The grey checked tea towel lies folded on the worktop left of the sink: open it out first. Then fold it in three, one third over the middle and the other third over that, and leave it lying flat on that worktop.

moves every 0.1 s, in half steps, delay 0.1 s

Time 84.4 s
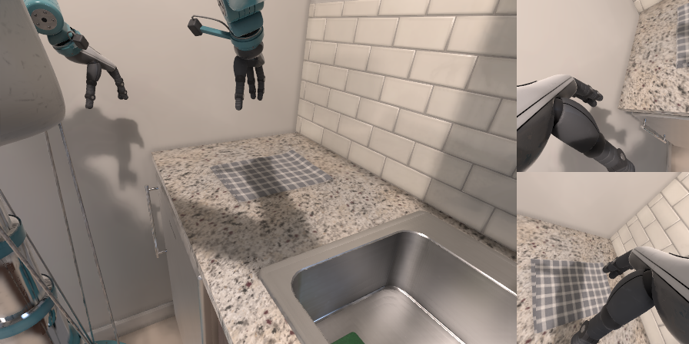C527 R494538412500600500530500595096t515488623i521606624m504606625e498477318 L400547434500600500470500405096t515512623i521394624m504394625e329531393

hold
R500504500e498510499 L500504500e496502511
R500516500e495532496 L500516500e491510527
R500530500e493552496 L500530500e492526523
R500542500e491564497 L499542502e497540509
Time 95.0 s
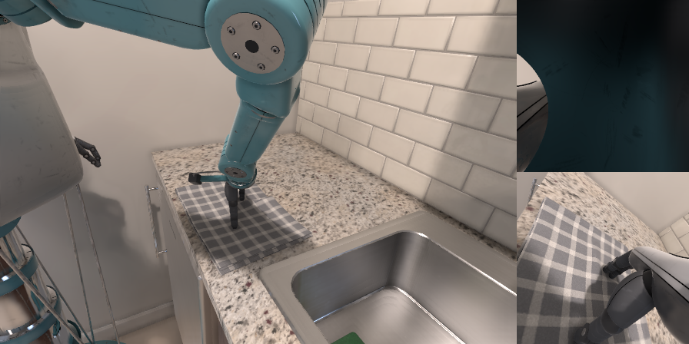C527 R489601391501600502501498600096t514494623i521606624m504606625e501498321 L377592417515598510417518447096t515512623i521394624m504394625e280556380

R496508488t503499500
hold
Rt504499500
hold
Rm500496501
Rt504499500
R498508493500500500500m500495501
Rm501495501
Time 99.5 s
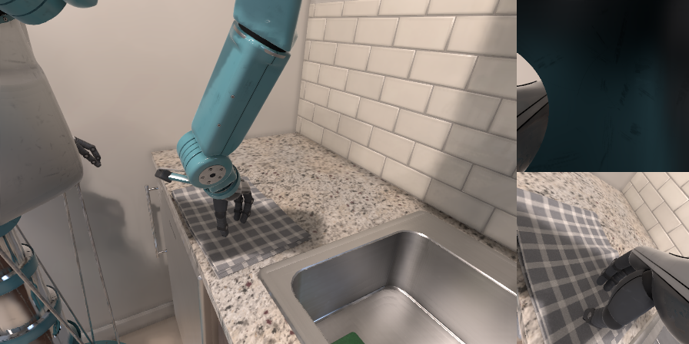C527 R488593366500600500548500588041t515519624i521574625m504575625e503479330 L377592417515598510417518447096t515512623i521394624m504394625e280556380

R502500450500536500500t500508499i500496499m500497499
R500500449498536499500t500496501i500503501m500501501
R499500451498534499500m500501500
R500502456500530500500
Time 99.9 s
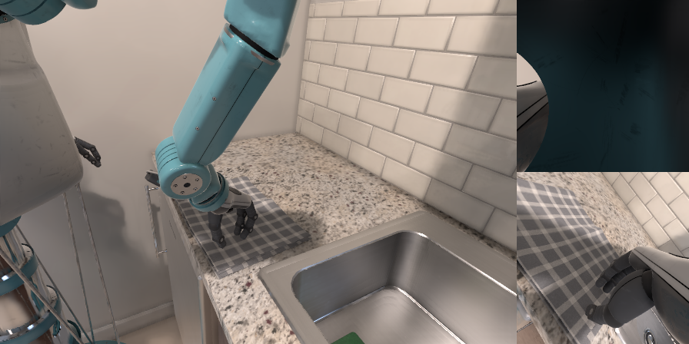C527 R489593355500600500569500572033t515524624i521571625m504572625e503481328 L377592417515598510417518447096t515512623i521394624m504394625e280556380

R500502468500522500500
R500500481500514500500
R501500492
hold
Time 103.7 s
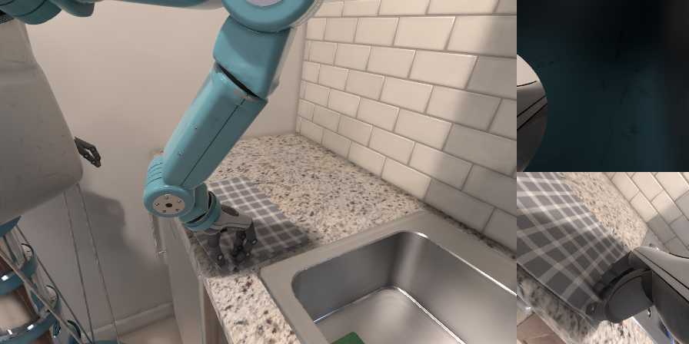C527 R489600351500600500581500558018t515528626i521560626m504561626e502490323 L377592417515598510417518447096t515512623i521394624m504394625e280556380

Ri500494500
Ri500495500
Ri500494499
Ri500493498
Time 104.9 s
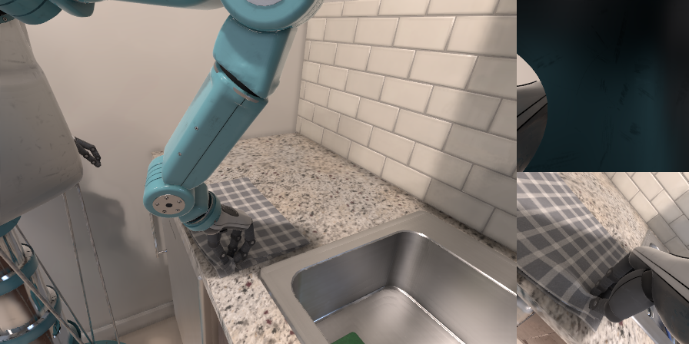C527 R489600351500600500582500558003t515535623i521551626m504554623e502490323 L377592417515598510417518447096t515512623i521394624m504394625e280556380

Ri497478489
R501504498t504529488i497478489m500493497
hold
Rm501493497
R501502498t504530487i496477489
Rm501492497
R501504498
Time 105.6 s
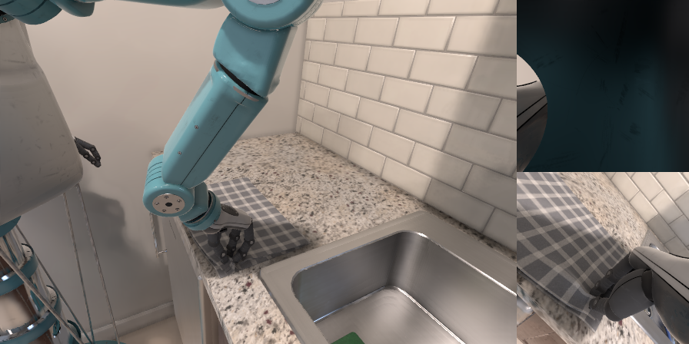C527 R489600351500600500582500558002t515535624i522550626m504553624e502490323 L377592417515598510417518447096t515512623i521394624m504394625e280556380

hold
Rt504531487
hold
Rm500492496
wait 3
R500490506499500502500
R499480516496498505500
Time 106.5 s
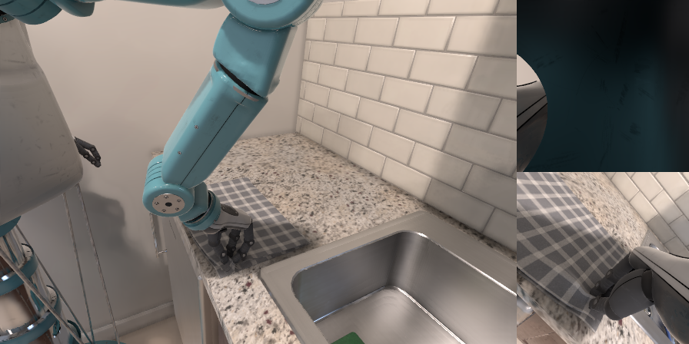C527 R489600351500600500582500558001t514536624i522550626m504553624e502490323 L377592417515598510417518447096t515512623i521394624m504394625e280556380

R499468534496494507500
R497458546493492508500
R497456554492490512500
R499460554492490512500m501492496
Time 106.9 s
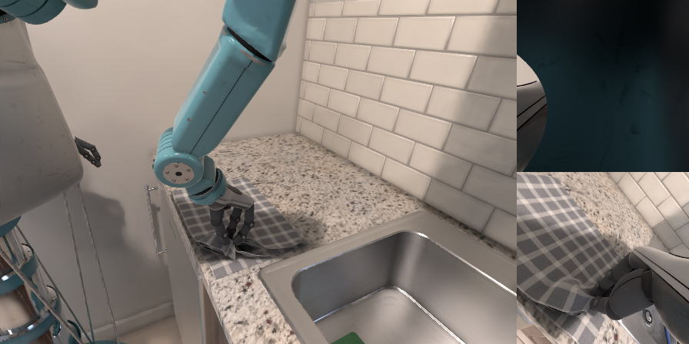C527 R488592358494600495579507561000t514536624i522550625m504552624e503482328 L377592417515598510417518447096t515512623i521394624m504394625e280556380

R499468546492492510500
R499476534495494509500
R499488516
R500496506499498502500
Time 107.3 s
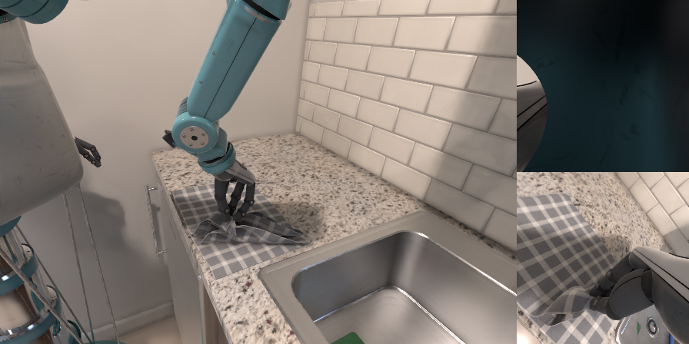C527 R488586367488599490574516565000t514536624i522549625m505552624e502472333 L377592417515598510417518447096t515512623i521394624m504394625e280556380

hold
hold
hold
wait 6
R500506487501502496500
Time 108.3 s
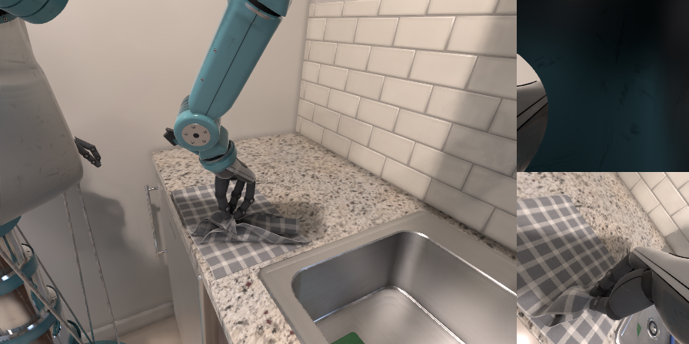C527 R488586367488599490574516565000t514536624i522549625m505552624e502471333 L377592417515598510417518447096t515512623i521394624m504394625e280556380

R501514473504504495500
R501524458507508492500
R503530448508510488500
R501532448508508488500
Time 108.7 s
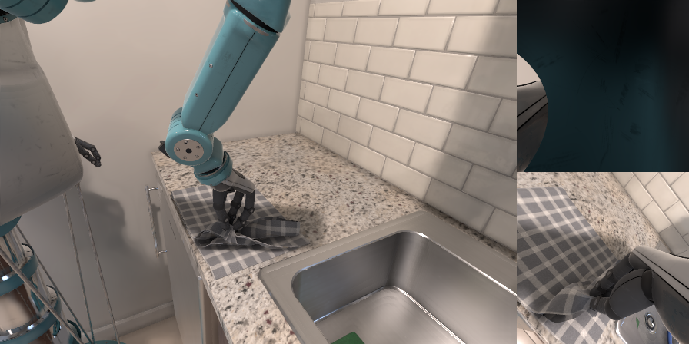C527 R488590361492599494577510562000t514536624i522549625m505552624e502475330 L377592417515598510417518447096t515512623i521394624m504394625e280556380

R501532454506506489500
R499530464504506493500
R501528473504504495500
R501524479502504494500
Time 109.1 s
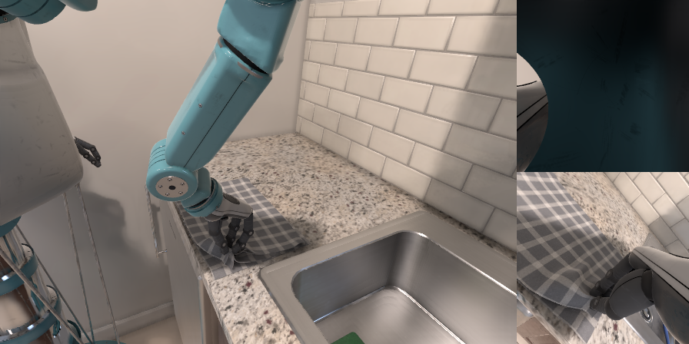C527 R488596352498600498581502559000t513536624i522549625m505552624e502484325 L377592417515598510417518447096t515512623i521394624m504394625e280556380

R499522483501502496500
hold
hold
R501504498
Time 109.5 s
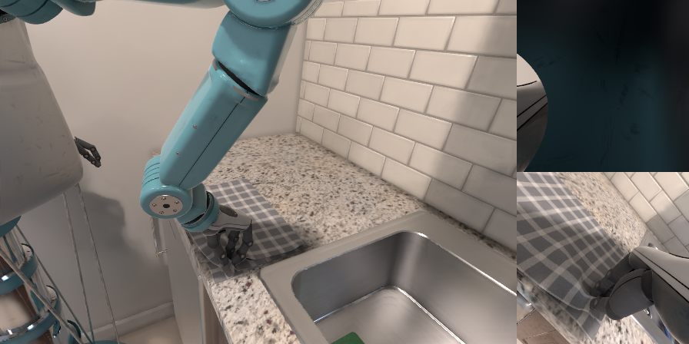C527 R488599350500600500581500558000t513536624i522549625m505552624e502489323 L377592417515598510417518447096t515512623i521394624m504394625e280556380

R501504498
R500500500
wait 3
R500500500
hold
hold
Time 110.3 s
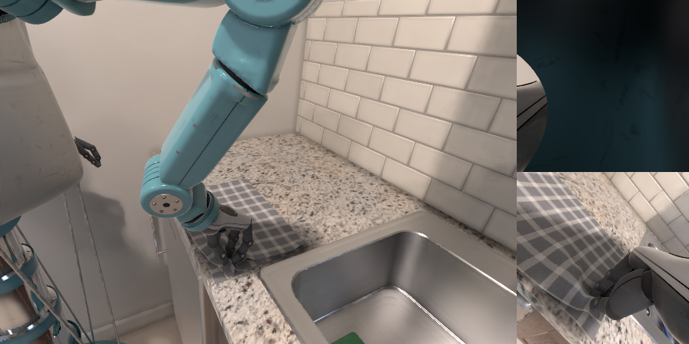C527 R488599350500600500581500558000t513536624i522549625m505552624e502489323 L377592417515598510417518447096t515512623i521394624m504394625e280556380

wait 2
Rt505525489i497483492m500495497
Rt503508497i499500499m499507500
Rt502489500i500520501m499518501
Rt502483501i500521501m500516501
Rt501480501i499521500m500516501
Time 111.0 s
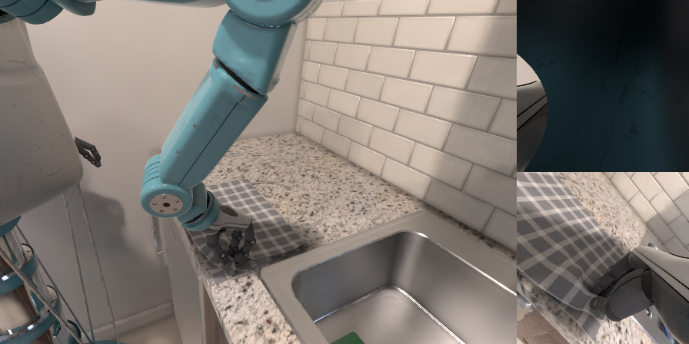C527 R488599350500600499581500558013t515534624i522559626m504563625e502489323 L377592417515598510417518447096t515512623i521394624m504394625e280556380

Rt500489500i499512499m500508500
Rt500497500i500505499m500504500
hold
hold
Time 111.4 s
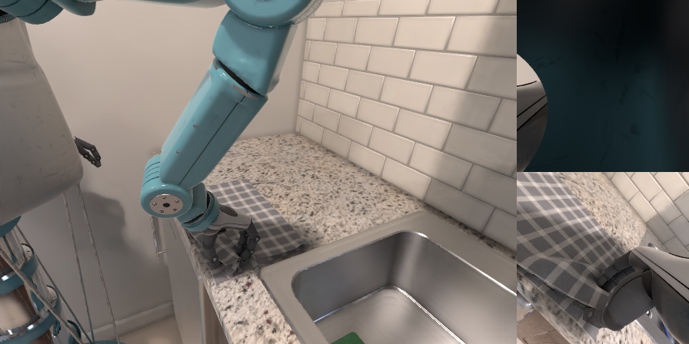C527 R488599350500600499581500558040t515519624i521574625m504574625e502489323 L377592417515598510417518447096t515512623i521394624m504394625e280556380

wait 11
R501494498
R501482498
R506472502502502501500
R515466507
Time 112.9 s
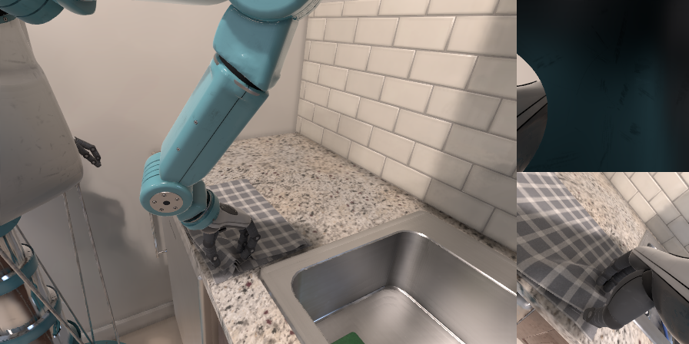C527 R489598349500600500581500558040t515520625i521574625m504574625e502487324 L377592417515598510417518447096t515512623i521394624m504394625e280556380

R532472519i500499500
R551486532500502500500
R564496541
R569500544500502500500
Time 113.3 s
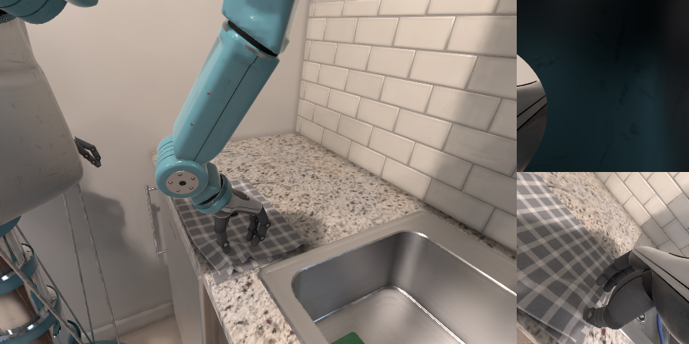C527 R495592353500600500582500557040t515520625i521574625m504574625e502479327 L377592417515598510417518447096t515512623i521394624m504394625e280556380

R569502544500504500500
R566502541
R554500535500502500500
R539500523
